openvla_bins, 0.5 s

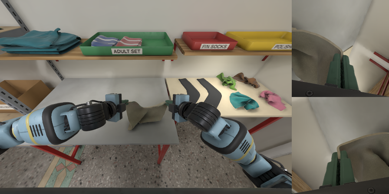R 115 30 500, -31 -15 94, 0 99 16, 3. L -103 28 498, 31 -15 94, 0 -99 -16, 3. Base. Head 0 46. Camera 1299, 0 -70 -72

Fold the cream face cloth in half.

129 80 115 123 128 127 0 125 78 118 124 128 128 4 128 128 128 128 128
